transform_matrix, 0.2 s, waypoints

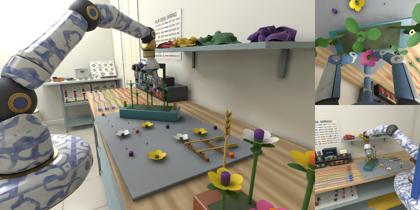R 549 282 152, 1 -8 -100, -20 98 -8, 36, tips 0 -26 146, 22 12 146, -24 13 146. Base. Camera 222 -549 323, 38 88 -28, 92 -40 -3
matrix: -0.979 -0.204 0.006 0.549 -0.204 0.975 -0.083 0.282 0.011 -0.083 -0.997 0.152; gripper: 0.036; thumb: 0.000 -0.026 0.146; index: 0.022 0.012 0.146; middle: -0.024 0.013 0.146
base: 0.000 0.000 0.000

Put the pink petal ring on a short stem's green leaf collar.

matrix: -0.979 -0.204 0.006 0.549 -0.204 0.975 -0.083 0.283 0.011 -0.083 -0.997 0.152; gripper: 0.051; thumb: 0.000 -0.033 0.147; index: 0.030 0.017 0.146; middle: -0.029 0.016 0.147
